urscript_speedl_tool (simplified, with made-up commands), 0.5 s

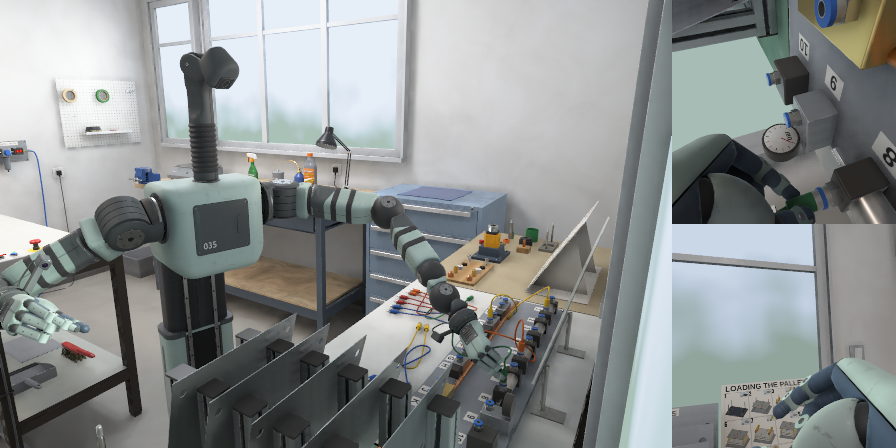R -381 312 620, 91 41 1, 21 -46 -86, 17, tips 13 19 105, 13 60 105, 5 37 62, -8 34 55. L 343 550 868, 73 63 -26, 27 9 96, 1, tips 14 -30 104, 13 -50 105, 6 -38 53, -9 -37 47. Base. Camera 632, 0 25 97, 100 1 0

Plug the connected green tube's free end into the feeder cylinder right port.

right: speedl(in_tool([0.000, 0.000, 0.000, 0.00, 0.00, 0.00]), a=5)
right: rq_move(202)
right: set_thumb([0.000, 0.000, 0.000])
right: set_index([0.000, 0.000, 0.000])
right: set_middle([0.000, 0.000, 0.000])
right: set_ring([0.000, 0.000, 0.000])
left: speedl(in_tool([0.000, 0.000, 0.000, 0.00, 0.00, 0.00]), a=5)
left: rq_move(255)
left: set_thumb([0.000, 0.000, 0.000])
left: set_index([0.000, 0.000, 0.000])
left: set_middle([0.000, 0.000, 0.000])
left: set_ring([0.000, 0.000, 0.000])
set_base([0.000, 0.000, 0.000])
